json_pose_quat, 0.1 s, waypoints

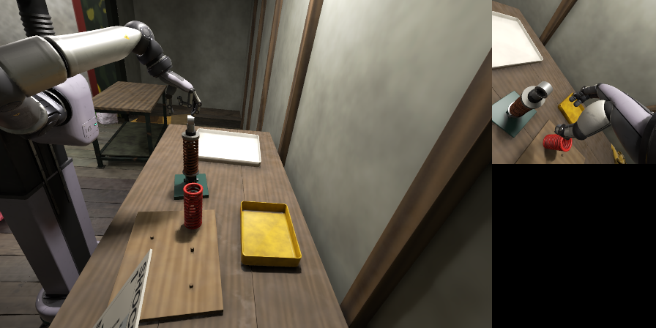R 448 -102 315, -1 0 -100, 99 16 -1, 47, tips 13 9 105, 20 69 105, 5 70 105, -8 34 56. Base. Camera 572 -757 539, 10 86 -50, 99 -5 12
{"arm": {"position": [0.448, -0.102, 0.315], "rotation": [0.002, -0.649, -0.761, 0.005], "gripper": 0.047, "thumb": [0.013, 0.009, 0.105], "index": [0.020, 0.069, 0.105], "middle": [0.005, 0.070, 0.105], "ring": [-0.008, 0.034, 0.056]}, "base": [0.000, 0.000, 0.000]}

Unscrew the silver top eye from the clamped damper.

{"arm": {"position": [0.466, -0.044, 0.313], "rotation": [-0.002, -0.641, -0.767, 0.000], "gripper": 0.048, "index": [0.020, 0.070, 0.105], "middle": [0.006, 0.070, 0.105], "ring": [-0.008, 0.034, 0.055]}}
